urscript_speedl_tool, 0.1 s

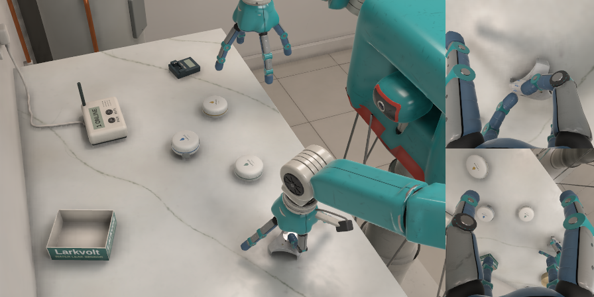R 59 558 831, 0 100 0, 34 0 -94, 126, tips 0 -73 123, 72 0 123, 0 72 123, -72 0 123. L 123 788 576, -5 98 17, 34 18 -92, 11, tips 0 12 108, 88 0 116, 0 -13 111, -89 0 114. Camera 811, 0 70 72, 100 0 0

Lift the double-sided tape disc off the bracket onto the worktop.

speedl(in_tool([0.000, 0.000, 0.000, 0.00, 0.00, 0.00]), a=5) # right
rq_move(0) # right
set_thumb([0.000, 0.000, 0.000]) # right
set_index([0.000, 0.000, 0.000]) # right
set_middle([0.000, 0.000, 0.000]) # right
set_ring([0.000, 0.000, 0.000]) # right
speedl(in_tool([-0.001, 0.001, -0.005, -0.05, 0.00, 0.00]), a=5) # left
rq_move(215) # left
set_thumb([0.000, 0.000, 0.000]) # left
set_index([0.000, 0.000, 0.000]) # left
set_middle([0.000, 0.000, 0.000]) # left
set_ring([0.000, 0.000, 0.000]) # left
